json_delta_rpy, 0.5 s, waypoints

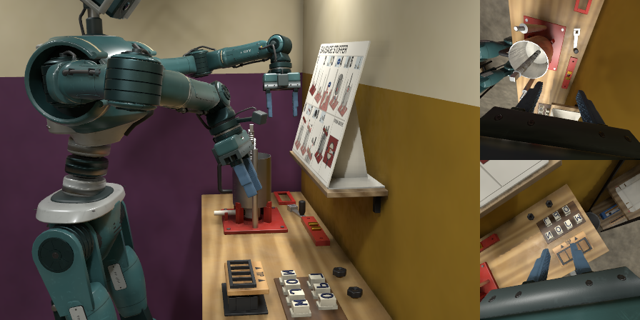R 425 -188 1041, 41 -6 -91, -15 -99 0, 40. L 478 346 1141, 5 -20 -98, 99 16 2, 66. Base. Camera 504 -1284 1326, -10 98 -20, 100 9 -1

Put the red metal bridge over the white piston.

{"right": {"position": {"x": 0.1, "y": 0.0, "z": -0.1}}, "left": {"position": {"x": 55.6, "y": -27.2, "z": -132.5}, "rotation": {"roll": -13.8, "pitch": -4.3, "yaw": 0.3}, "grip": 0.63}}
